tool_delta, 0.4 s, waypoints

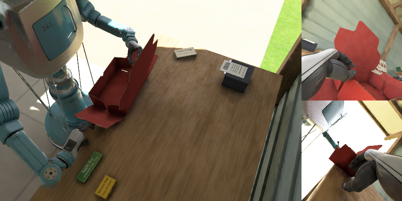R -259 867 454, 31 72 62, 32 -69 64, 45, tips 15 17 124, 21 77 125, 4 76 125. L -101 830 818, -32 19 -93, -86 36 37, 12, tips 17 -51 121, 21 -77 125, 4 -80 125. Base. Camera 1689, 0 81 58, 100 0 0

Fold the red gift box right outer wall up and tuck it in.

R500508497t500500500i500500500m500500500 L498502501500500500505t499504501i500500500m499500500 B500500500
